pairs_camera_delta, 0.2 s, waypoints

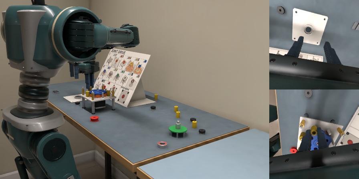R -228 -18 1485, 0 97 24, 51 -21 84, 17. L -343 -79 1658, 0 97 24, -55 -21 81, 56. Base. Camera 455, 0 -97 -24

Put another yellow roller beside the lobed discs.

R: position x=+0 y=+5 z=+2 grip=-6 | L: position x=+0 y=+0 z=+0 | base forward=+0 left=+0 turn_left=+0.0
